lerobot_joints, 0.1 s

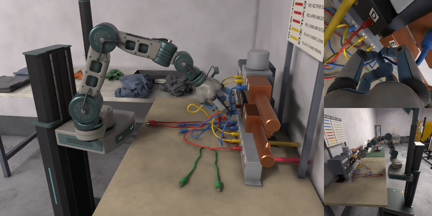R joints 67 -91 13 103 3 23 92, 620 54 174, 61 23 -76, 35 -94 0, 1, tips 0 -11 158, 25 0 157, 0 8 156, 23 0 98. Torso joints 555. Base. Camera 758 -962 601, -35 86 -38, 93 36 -2
{"j1.pos": 67.0, "j2.pos": -91.3, "j3.pos": 12.7, "j4.pos": 103.3, "j5.pos": 2.7, "j6.pos": 23.1, "j7.pos": 91.8, "grip.pos": 0, "thumb_x.pos": 0.0, "thumb_y.pos": -11.5, "thumb_z.pos": 158.0, "index_x.pos": 25.4, "index_y.pos": 0.0, "index_z.pos": 157.2, "middle_x.pos": 0.0, "middle_y.pos": 8.2, "middle_z.pos": 155.7, "ring_x.pos": 23.4, "ring_y.pos": 0.0, "ring_z.pos": 98.2, "t1.pos": 555.2, "forward.pos": 0.0, "left.pos": 0.0, "turn_left.pos": 0.0}

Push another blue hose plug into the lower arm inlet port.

{"j1.pos": 68.6, "j2.pos": -92.5, "j3.pos": 13.8, "j4.pos": 101.9, "j5.pos": 2.4, "j6.pos": 23.3, "j7.pos": 91.8, "grip.pos": 0, "thumb_x.pos": 0.0, "thumb_y.pos": 1.6, "thumb_z.pos": 150.9, "index_x.pos": 26.6, "index_y.pos": 0.0, "index_z.pos": 157.0, "middle_x.pos": 0.0, "middle_y.pos": -0.8, "middle_z.pos": 151.3, "ring_x.pos": 23.5, "ring_y.pos": 0.0, "ring_z.pos": 99.0, "t1.pos": 554.8, "forward.pos": 0.0, "left.pos": 0.0, "turn_left.pos": 0.0}
